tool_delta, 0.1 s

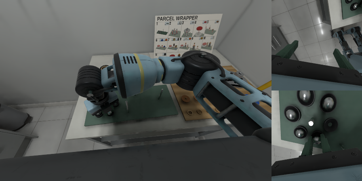R -128 403 170, 0 100 0, 81 0 59, 24. L -420 182 65, 0 100 0, 91 0 -41, 110. Base. Head -5 54. Camera 442, 0 81 58, 100 0 0

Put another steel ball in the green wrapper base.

R500500500500500500515 L500500500 B500500500
